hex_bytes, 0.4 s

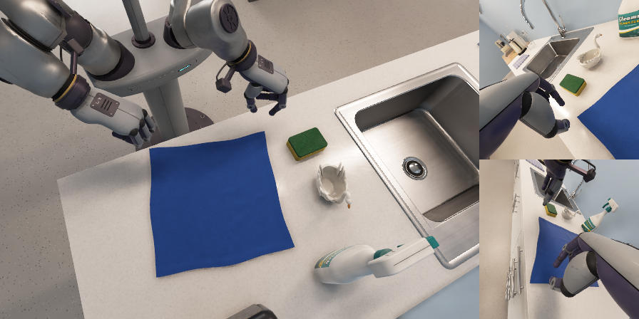R -200 526 293, 0 100 1, 97 0 -23, 3, tips 17 32 136, 24 67 136, 5 35 96, -11 30 86. L 93 535 387, 0 100 -1, -100 0 0, 10, tips 17 -28 137, 24 -73 138, 5 -37 98, -11 -31 88. Camera 647, 5 91 41, 100 -6 0

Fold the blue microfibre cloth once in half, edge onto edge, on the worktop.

8D58B5A0C8067E6633E4D80080080080080080080080080080080080088984698F7F27FF5D5E33800800800800800800800800800800800800
